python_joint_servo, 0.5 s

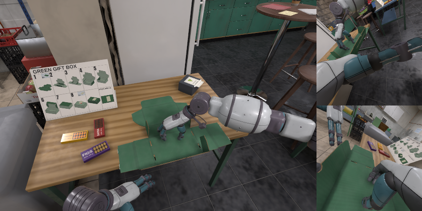R joints 70 30 -67 85 74 -54 -29, 719 3 803, 0 0 -100, 32 95 0, 56, tips 22 20 154, 30 96 155, 5 96 155. L joints 18 59 -25 122 61 -56 -19, 468 266 786, -5 7 -100, -56 82 8, 119, tips 155 -3 40, 38 -177 120, 7 -190 125. Torso joints 508. Base. Camera 243 205 1505, 71 -20 -68, -28 -96 -1
right.servo_j([1.225, 0.528, -1.173, 1.483, 1.294, -0.950, -0.499])
right.gripper.move(0.056)
right.move_thumb(0.022, 0.020, 0.154)
right.move_index(0.030, 0.096, 0.155)
right.move_middle(0.005, 0.096, 0.155)
left.servo_j([0.320, 1.037, -0.436, 2.124, 1.067, -0.986, -0.339])
left.gripper.move(0.119)
left.move_thumb(0.155, -0.003, 0.040)
left.move_index(0.038, -0.177, 0.120)
left.move_middle(0.007, -0.190, 0.125)
torso.move(0.508)
base.move(0.000, 0.000, 0.000)

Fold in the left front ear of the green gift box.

right.servo_j([1.199, 0.527, -1.169, 1.461, 1.306, -0.911, -0.543])
right.gripper.move(0.055)
right.move_thumb(0.021, 0.020, 0.154)
right.move_index(0.031, 0.097, 0.155)
right.move_middle(0.006, 0.096, 0.155)
left.servo_j([0.434, 1.026, -0.460, 2.057, 1.164, -1.058, -0.445])
left.move_thumb(0.154, -0.001, 0.039)
left.move_middle(0.006, -0.190, 0.125)
torso.move(0.507)
